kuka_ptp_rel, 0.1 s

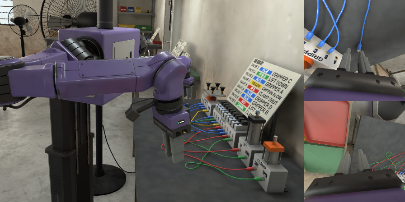R joints 143 91 41 122 -55 -100 17, 426 -360 213, 14 14 -98, -70 72 0, 23. L joints 126 136 57 110 -96 -98 73, 261 650 76, 13 24 -96, -88 47 0, 23. Torso joints 831. Base. Camera 554 -974 541, -29 91 -30, 95 32 5

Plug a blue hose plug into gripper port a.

R: PTP_REL {A1 0.02, A2 0.08, A3 0.02, A4 0.03, A5 0.00, A6 -0.07, A7 0.02}
L: PTP_REL {A1 0.02, A2 0.08, A3 0.07, A4 -0.52, A5 -0.33, A6 0.49, A7 -0.22}
